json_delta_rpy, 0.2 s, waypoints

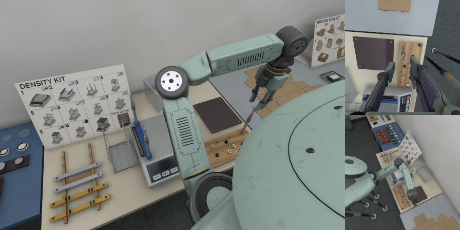R 398 -417 1045, 1 1 -100, -98 18 -1, 34. Base. Camera 207 156 1542, 51 -40 -76, -60 -80 1

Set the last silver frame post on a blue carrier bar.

{"arm": {"position": {"x": -2.9, "y": -2.1, "z": -9.0}, "rotation": {"roll": -0.4, "pitch": 0.6, "yaw": 1.4}}, "base": {"forward": 0.1, "left": 0.0, "turn_left": 0.0}}
